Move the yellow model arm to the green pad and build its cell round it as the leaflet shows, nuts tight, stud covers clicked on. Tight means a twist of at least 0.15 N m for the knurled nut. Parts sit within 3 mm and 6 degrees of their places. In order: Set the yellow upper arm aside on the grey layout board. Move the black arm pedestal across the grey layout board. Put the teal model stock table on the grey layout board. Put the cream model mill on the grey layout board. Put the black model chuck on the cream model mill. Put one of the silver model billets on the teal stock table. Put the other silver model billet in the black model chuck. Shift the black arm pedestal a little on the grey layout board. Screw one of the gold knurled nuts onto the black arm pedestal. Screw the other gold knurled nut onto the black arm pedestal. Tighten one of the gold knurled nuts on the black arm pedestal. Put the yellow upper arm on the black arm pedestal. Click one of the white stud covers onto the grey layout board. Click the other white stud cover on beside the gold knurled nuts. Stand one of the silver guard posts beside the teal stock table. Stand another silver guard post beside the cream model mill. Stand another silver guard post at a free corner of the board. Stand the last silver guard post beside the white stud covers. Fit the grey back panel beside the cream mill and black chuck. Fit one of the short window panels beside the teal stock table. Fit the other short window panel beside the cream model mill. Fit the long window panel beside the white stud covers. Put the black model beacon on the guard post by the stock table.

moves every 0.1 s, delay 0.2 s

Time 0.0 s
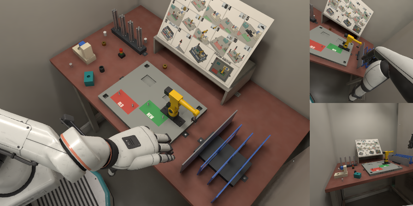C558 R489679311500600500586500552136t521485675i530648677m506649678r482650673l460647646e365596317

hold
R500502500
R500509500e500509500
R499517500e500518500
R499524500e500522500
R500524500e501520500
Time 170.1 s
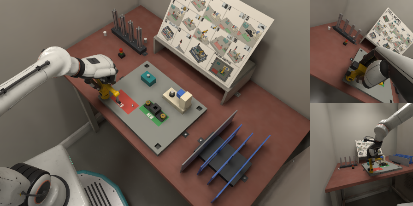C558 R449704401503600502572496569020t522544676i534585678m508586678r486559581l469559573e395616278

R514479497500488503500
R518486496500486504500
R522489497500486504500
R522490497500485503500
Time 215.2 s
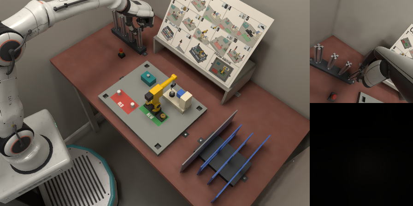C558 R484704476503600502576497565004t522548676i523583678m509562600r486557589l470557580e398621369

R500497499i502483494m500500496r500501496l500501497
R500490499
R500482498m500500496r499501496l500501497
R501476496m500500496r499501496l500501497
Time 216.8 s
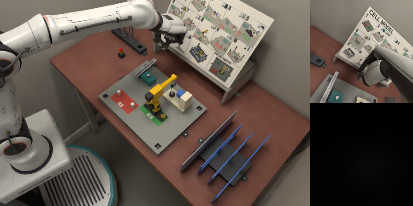C558 R517689432503600503576496565000t522557674i524574675m509564589r485561580l469560572e402619356

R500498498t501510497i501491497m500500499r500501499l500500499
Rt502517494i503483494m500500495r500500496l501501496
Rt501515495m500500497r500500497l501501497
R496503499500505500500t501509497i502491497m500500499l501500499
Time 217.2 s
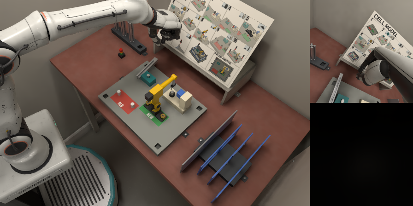C558 R509690442503600502575496566000t522557675i524575676m509562603r486558591l470556583e400618357

R493510498499512500500t500498500i499504500m500500502r499500502l500499502
R490514498499518499500t499486502i497516502m500500504r499500503
R489514499499521499500t499482502i497519502m500500503l500500503
R488514499498523499500m500500503r500500503l500500502
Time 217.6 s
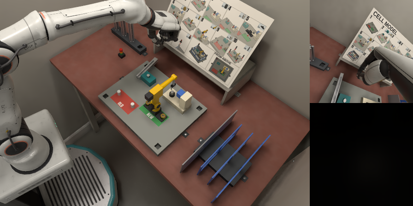C558 R507693442502600501583497556000t522557675i524576676m509562601r486557590l470556582e398618357

R489515499497526499500
R489516499497529499500t500498500
R490516499497532499500
R490516499496533499500
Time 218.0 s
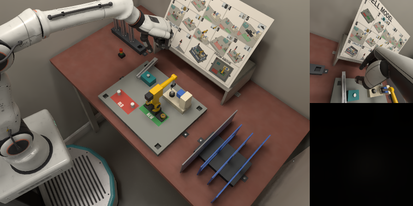C558 R503699441503600499597497522016t521540677i521593678m509562605r486557594l469556584e396618360

R489518499496533500500
R489519498496534501500
R490520498496532501500
R490521499497530501500
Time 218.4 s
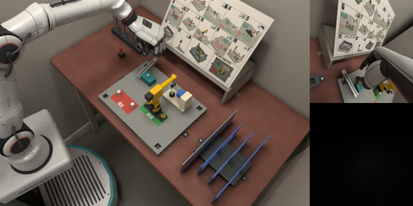C558 R498708440501600494594497467017t521540677i521593678m509562605r486557594l470556584e401623371

R492520499497522501500
R495519498498513501500
R497513498499506501500
R499505499
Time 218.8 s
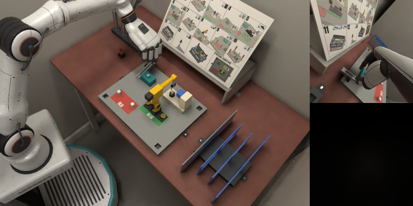C558 R495717440498600492578497438017t521540677i521593678m509562605r486557594l470556584e406630381

hold
hold
hold
R499499499500501500500
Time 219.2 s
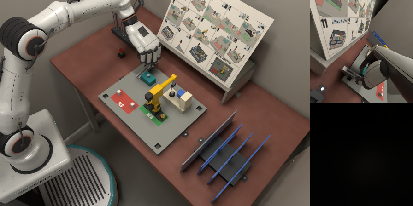C558 R495719440497600491577497436017t521540677i521593678m509562605r486557594l470556584e407631382

hold
hold
R500499498
hold
hold
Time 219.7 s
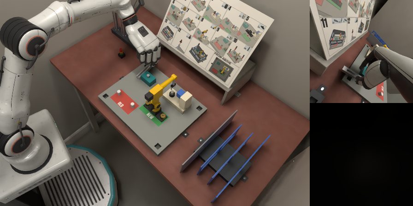C558 R494719440497600491577497436017t521540677i521593678m509562605r486557594l470556584e407631383

R498509499
R498520499501500500500
R498523499
R499518499
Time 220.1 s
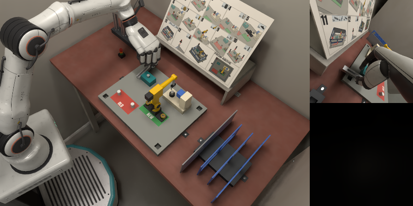C558 R494723440496600491577497436017t521540677i521593678m509562605r486557594l470556584e408631383

R499510499
hold
hold
Rt500506500i500493500
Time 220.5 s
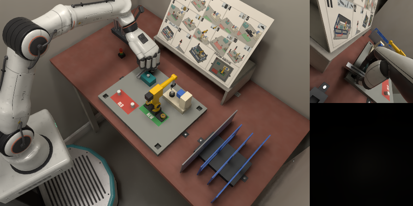C558 R494728440496600492577498436016t521540676i521593678m509562605r486557594l470556584e408632384

R500500499t500511500i501488500
Rt500512500i501488500
R500500498t501505500
Rt501503499i501494498
Rt502511496i502487495m500500496r500501497l501500497
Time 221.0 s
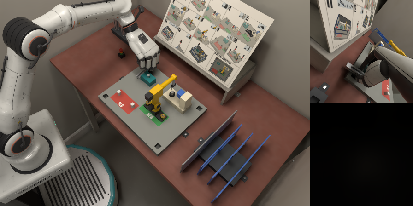C558 R494728441496600492577498436005t520547677i522584679m509562605r486557594l470556584e408632384

R499500498t502519494i503481493m500499495r500500496l501501496
R499498499t502521493i503481493r500500496
R499491499t502522493i503480493m500500495r500500496l501501496
R497484500500501500500m500500495r500500496
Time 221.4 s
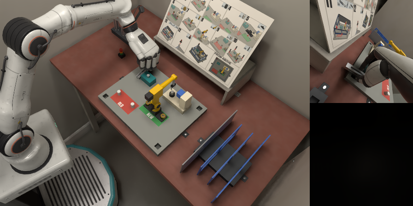C558 R494728440496600492577498436004t521547677i522582678m509562602r486557591l470556581e408632384

R484484503500504500500r500501496l501501497
R469491508500509500500m500500496r500501496l500501497
R456499513500514500500m500500496r500501496l500501497
R450507515500517500500
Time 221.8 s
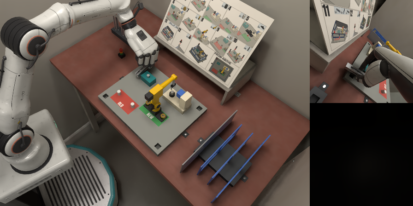C558 R487723442496600493572498431004t521547676i522582678m509562596r486558586l470558577e405631384

R452514513499516501500m500500496r500501496l500501497
R460516511499512501500
R475518506500508501500m500501497r499501497l500501498
R489517501500504501500m500502498r499502498
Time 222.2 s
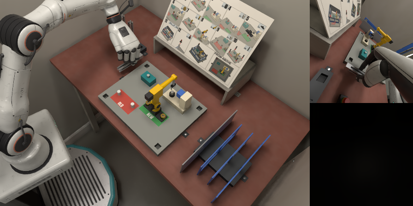C558 R469727448495600493556497418004t520547676i522582678m509562592r486558582l469559574e402634390

R497511499
hold
hold
hold
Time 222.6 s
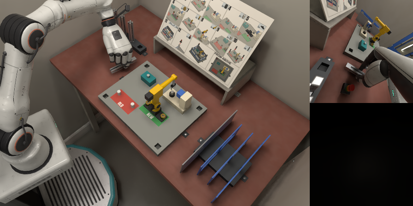C558 R465733450495600493552497415005t520547676i522582678m510564590r486560580l469559573e402635392

hold
R500501499
R500503499
R500504499
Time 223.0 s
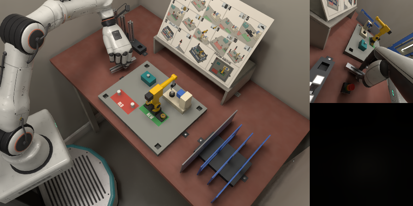C558 R464733450494600493552497415005t520547676i522582678m510564589r486560580l469559573e402635392

hold
R500499498t503520494r500501499
hold
hold
hold
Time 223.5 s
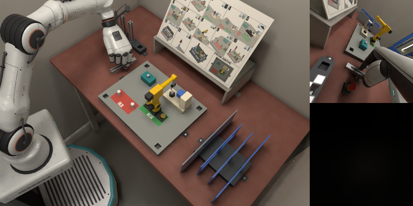C558 R465734450494600493552497415005t520547676i522582678m510564589r486561579l469559572e402636392

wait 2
Rt502513496i502487496
R500498499t500503499i500497499
Rt500499500i500501500
R499498498501500499500t500499500i500501500
R495497495504500495500t500498500i500502500
R489496491507500489500t500498500i499502500
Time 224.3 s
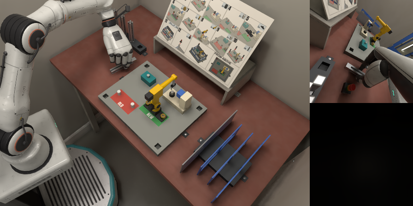C558 R465734449496600494552498415008t520545677i522584679m510564589r486561579l469559572e402635392

R482497487511499482500t501494500i499509499m500500503r500499502l500499502
R479500485514499478500t501493500m500498509r500495505l500499505
R478501484515499477500t501496500m500499506r500497509l500498506
R479501484514499478500t501500500m499498510r500499505l502496506
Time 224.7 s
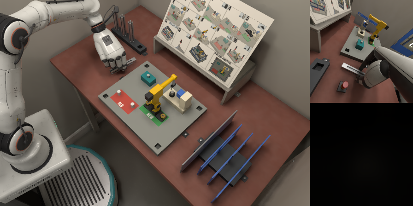C558 R459734445523597512553498415018t521539677i522592678m510563595r486557583l469558576e392625380

R484501487512499483500t500501500m499499507r500500504l501497505
R488501491509500487500t500501500m499499507r500500503l501499505
R494501494504500493500
R498501497m500501503r500500503
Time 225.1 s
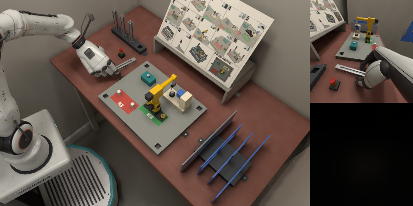C558 R454734442544586527554499416017t521539677i522594678m509561603r486557589l469555582e383619371

Rr500500503l501500502
Rr500500503
hold
hold
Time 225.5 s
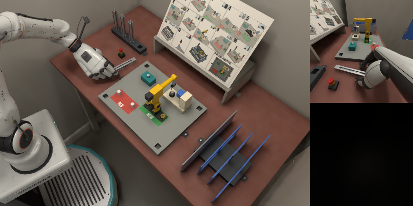C558 R453734442546585527554498416017t521540677i522594678m509562605r486557592l470555585e383619371

Rr500500501
hold
R501501499
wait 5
Rt500505500i500495500
Rt500511500i501490500
Rt500512500i501489500
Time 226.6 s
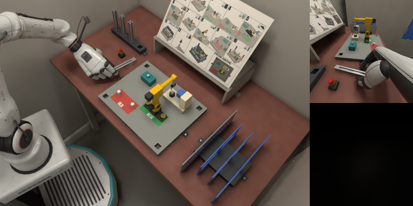C558 R453734442545585527554498416016t522540677i522593678m509562605r486557594l470555585e383619371

R500500499t499504500i500495500
Rt499505498i500495498m500500498r500500499l500500499
Rt500512496i502488496m500499495r500500496l500500496
Rt501519493i503482493l501500496
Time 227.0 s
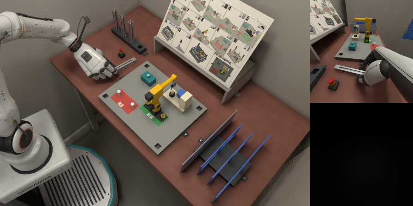C558 R453734442546585527554498416005t523548677i522585678m509562605r486557593l470555585e383619371

Rt500513496i502489496m500500495r500500496l501501496
Rt500507498i501494498m500500495r500500496l501501496
Rr500500496
Rm500500496r500501496l500501497
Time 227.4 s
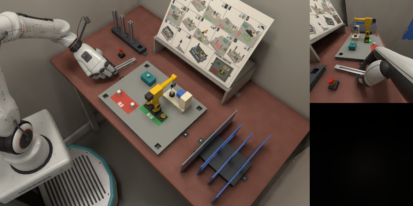C558 R453734442546585527554498416004t523549676i522585677m509562599r486557588l470556580e383619371

Rm500500496r500501496l500501497
hold
R501499499m500500496r499501496l500501497
R501495499m500500496l500501497
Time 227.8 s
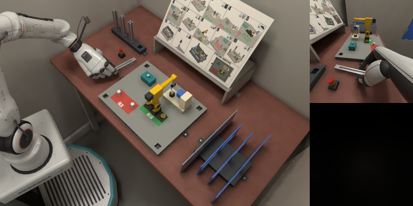C558 R453734442546585527554498416004t523549676i523585678m509562594r487557583l470558576e383619371

R501488499500499501500
R502482500497497504500t500506498m500501497r500502498l500501498
R505478501494493508500
R508474503491490511500t500509497i501491497r500502499
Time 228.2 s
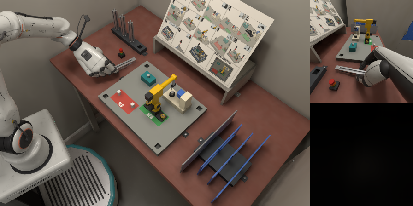C558 R454730442543587526555498417004t522548676i523585678m509563590r486558580l469559573e383618368

R511468504489487514500t500511497i501489497m500501500r499502499
R512467505487485515500t501513496i502487496
R513469505485484514500t501515496i502486496
R514471506485483512500t502517495i503484495
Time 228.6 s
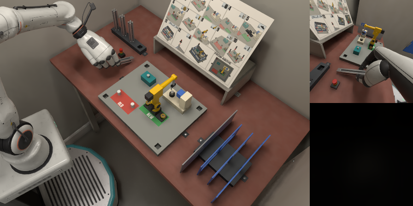C558 R457716443517597515572498431004t522549676i522585677m509564589r485561579l469559572e384617363

R514473506485482511500i503483494
R514473506484482510500t502518495i503481494
R514476506484482509500
R514478507484482507500
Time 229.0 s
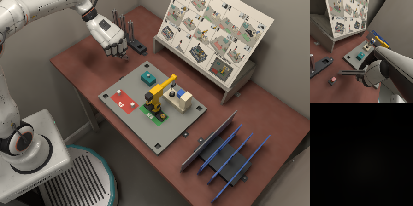C558 R462705445499600493588498453004t522549676i523585678m509564589r485561579l469559572e388619368

R514480506484481505500
R515483506484480504500
R515486505484480503500
R514490504484481501500
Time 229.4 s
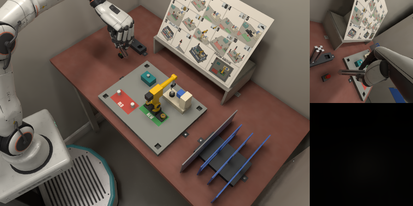C558 R468698447495595471597498477004t522549676i522585678m509564589r485561579l469559572e393623376

R514493503484480500500
R514496503485479499500
R514498503485479498500
R513500502486479496500
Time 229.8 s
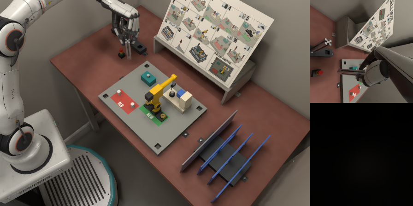C558 R475694448506585448600497508004t522549676i522585678m509564589r485561579l469559572e394625380

R513503501487478495500
R513504500488478494500
R513505500488478493500
R512505499489479493500
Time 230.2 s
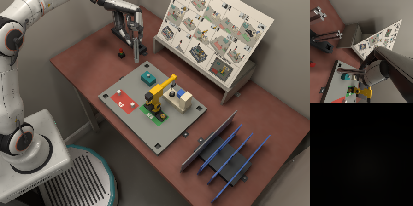C558 R482695448530571436592497540004t522549676i522585678m509564589r485561579l469559572e393625379

R512505498491480492500
R510504498493483493500
R507504498495487495500
R504502498498492497500
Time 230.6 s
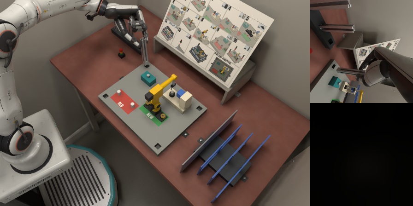C558 R489696448555556438576496565004t523549676i522585678m509564589r485561579l469559572e391622375

hold
R500499498
hold
hold
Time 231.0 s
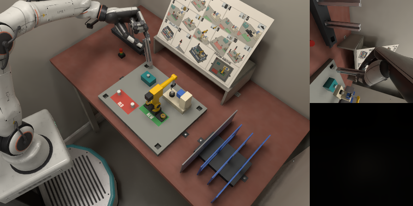C558 R490697449561553441571496570004t523549676i522585678m509564589r485561579l469559572e390621373

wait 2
R500498498500500499500
hold
R499498498
hold
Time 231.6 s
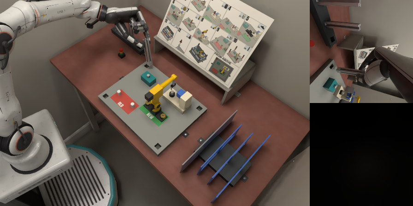C558 R491697448561553441571495570004t523549676i522585678m509564589r485561579l469559572e390621373

hold
hold
hold
hold
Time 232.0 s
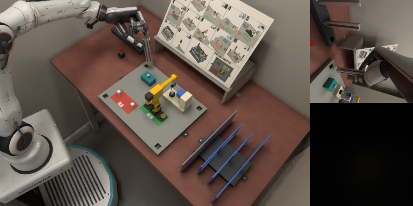C558 R490697448561553441571495570004t523549676i522585678m509564589r485561579l469559572e390621373

R500500497504499504500
R499500495509498508500
R499499494510498509500
R499499496509499508500
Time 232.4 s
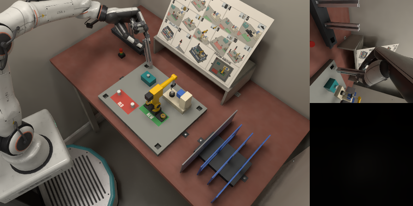C558 R490698448558561447570495571004t523549676i522585678m509564589r485561579l469559572e390620370

R500499498506500505500
hold
hold
hold
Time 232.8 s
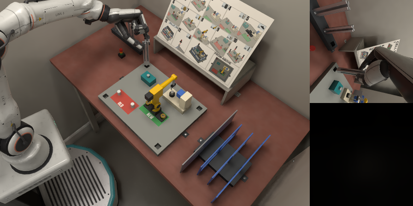C558 R490698448555568451570494571004t523549676i522585678m509564589r485561579l469559572e389618366

hold
hold
hold
R501502507492500501500
